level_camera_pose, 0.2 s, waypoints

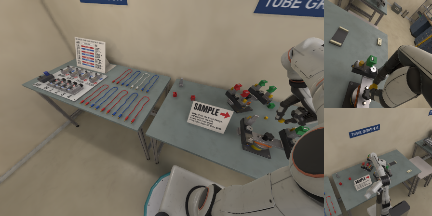R 570 413 289, -1 100 2, 78 2 -62, 3, tips 22 48 176, 23 81 178, 9 64 90, -15 60 80, -31 59 73. Base. Camera 643, 0 76 65, 100 0 0
R643603322499600502578502438003t500500500i500500500m500500500r500500500l500500500 B500500500

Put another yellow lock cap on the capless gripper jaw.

R649598310500600500585500447000t502514496i502488496l501500501
